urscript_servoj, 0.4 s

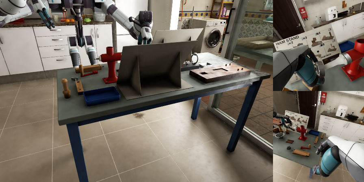R joints 70 64 -24 133 72 -85 61, 586 -231 1083, -8 34 -94, 100 0 -8, 46, tips 22 25 153, 34 91 155, 9 91 155. L joints 77 33 -28 80 47 -69 23, 938 269 933, 7 -28 -96, -100 0 -7, 32, tips 22 -21 153, 22 -91 154, 9 -56 78. Torso joints 428. Base. Camera 1898 -158 1230, -81 34 -47, 38 93 1
servoj([1.2212, 1.1240, -0.4189, 2.3194, 1.2571, -1.4786, 1.0606]) # right
rq_move(157) # right
set_thumb([0.022, 0.025, 0.153]) # right
set_index([0.034, 0.091, 0.155]) # right
set_middle([0.009, 0.091, 0.155]) # right
servoj([1.3394, 0.5684, -0.4807, 1.3898, 0.8126, -1.2121, 0.4026]) # left
rq_move(186) # left
set_thumb([0.022, -0.021, 0.153]) # left
set_index([0.022, -0.091, 0.154]) # left
set_middle([0.009, -0.056, 0.078]) # left
set_torso([0.428])
set_base([0.000, 0.000, 0.0000])

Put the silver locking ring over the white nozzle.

rq_move(156) # right
set_thumb([0.022, 0.025, 0.154]) # right
servoj([1.3526, 0.5005, -0.4761, 1.3696, 0.8349, -1.2572, 0.4798]) # left
rq_move(218) # left
set_thumb([0.025, -0.056, 0.145]) # left
set_index([0.027, -0.058, 0.145]) # left
set_base([0.000, 0.000, -0.0001])
